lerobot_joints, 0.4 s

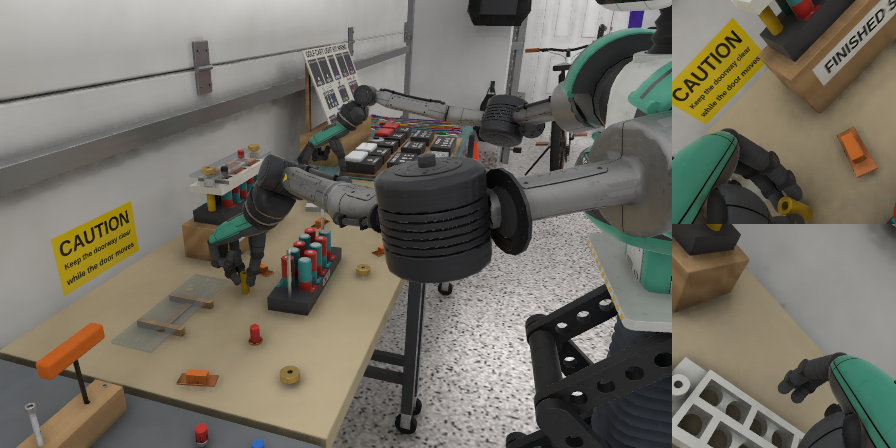R joints 59 49 -33 61 66 -64 -17, 641 -439 913, 0 -1 -100, 98 21 0, 78, tips 15 0 125, 24 93 126, 6 93 125, -10 40 66, -21 40 59. L joints 87 30 -93 80 57 -53 47, 630 68 883, 0 0 -100, -97 26 0, 7, tips 15 -36 126, 24 -59 126, 7 -57 126, -10 -40 66, -21 -39 60. Torso joints 258. Base. Camera 278 766 1298, 24 -89 -38, -96 -27 0
{"right_j1.pos": 58.5, "right_j2.pos": 49.3, "right_j3.pos": -33.4, "right_j4.pos": 61.1, "right_j5.pos": 66.2, "right_j6.pos": -63.5, "right_j7.pos": -16.6, "right_grip.pos": 81, "right_thumb_x.pos": 15.1, "right_thumb_y.pos": 0.4, "right_thumb_z.pos": 124.6, "right_index_x.pos": 23.9, "right_index_y.pos": 93.4, "right_index_z.pos": 125.7, "right_middle_x.pos": 6.3, "right_middle_y.pos": 93.4, "right_middle_z.pos": 125.2, "right_ring_x.pos": -10.0, "right_ring_y.pos": 40.1, "right_ring_z.pos": 66.2, "right_little_x.pos": -21.5, "right_little_y.pos": 39.5, "right_little_z.pos": 59.4, "left_j1.pos": 86.8, "left_j2.pos": 30.0, "left_j3.pos": -92.7, "left_j4.pos": 80.1, "left_j5.pos": 56.8, "left_j6.pos": -52.9, "left_j7.pos": 46.5, "left_grip.pos": 8, "left_thumb_x.pos": 15.0, "left_thumb_y.pos": -35.5, "left_thumb_z.pos": 125.7, "left_index_x.pos": 24.2, "left_index_y.pos": -58.7, "left_index_z.pos": 125.9, "left_middle_x.pos": 6.6, "left_middle_y.pos": -57.1, "left_middle_z.pos": 126.4, "left_ring_x.pos": -9.8, "left_ring_y.pos": -40.2, "left_ring_z.pos": 66.2, "left_little_x.pos": -21.4, "left_little_y.pos": -39.0, "left_little_z.pos": 59.9, "t1.pos": 257.8, "forward.pos": 0.0, "left.pos": 0.0, "turn_left.pos": 0.0}

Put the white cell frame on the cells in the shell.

{"right_j1.pos": 58.5, "right_j2.pos": 49.4, "right_j3.pos": -33.4, "right_j4.pos": 61.2, "right_j5.pos": 66.2, "right_j6.pos": -63.5, "right_j7.pos": -16.6, "right_grip.pos": 81, "right_thumb_x.pos": 15.2, "right_thumb_y.pos": 0.4, "right_thumb_z.pos": 124.6, "right_index_x.pos": 23.9, "right_index_y.pos": 93.8, "right_index_z.pos": 125.7, "right_middle_x.pos": 5.8, "right_middle_y.pos": 94.1, "right_middle_z.pos": 125.3, "right_ring_x.pos": -10.0, "right_ring_y.pos": 40.0, "right_ring_z.pos": 66.1, "right_little_x.pos": -21.3, "right_little_y.pos": 39.5, "right_little_z.pos": 59.5, "left_j1.pos": 87.4, "left_j2.pos": 31.1, "left_j3.pos": -92.1, "left_j4.pos": 81.8, "left_j5.pos": 57.0, "left_j6.pos": -53.9, "left_j7.pos": 47.3, "left_grip.pos": 0, "left_thumb_x.pos": 16.0, "left_thumb_y.pos": -48.5, "left_thumb_z.pos": 120.7, "left_index_x.pos": 23.1, "left_index_y.pos": -53.3, "left_index_z.pos": 122.8, "left_middle_x.pos": 5.5, "left_middle_y.pos": -50.6, "left_middle_z.pos": 122.6, "left_ring_x.pos": -9.8, "left_ring_y.pos": -40.2, "left_ring_z.pos": 61.5, "left_little_x.pos": -20.4, "left_little_y.pos": -40.0, "left_little_z.pos": 55.3, "t1.pos": 257.8, "forward.pos": 0.0, "left.pos": 0.0, "turn_left.pos": 0.0}
